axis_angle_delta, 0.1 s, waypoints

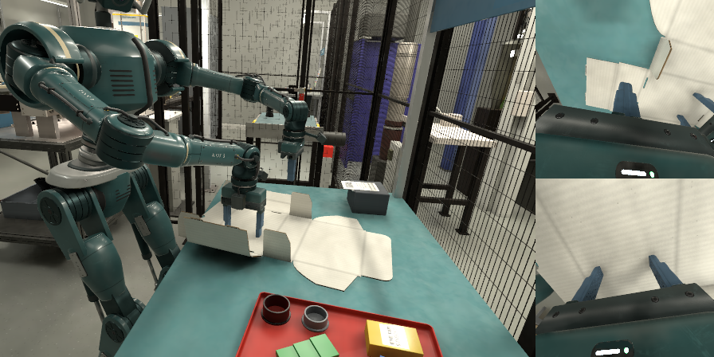R 458 -27 15, 0 0 -100, 100 -1 0, 81. L 525 198 106, 1 1 -100, 1 -100 -1, 0. Base. Camera 760 -748 442, -30 89 -34, 94 33 5

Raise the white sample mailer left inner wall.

right position: -0.1 0.0 -1.2; rotation: -0.15 0.78 -0.60 0.5; gripper: 8.2
left position: -5.2 8.8 -3.0; rotation: -0.54 0.61 -0.58 0.6; gripper: 0.1
base: -0.1 0.0 0.0
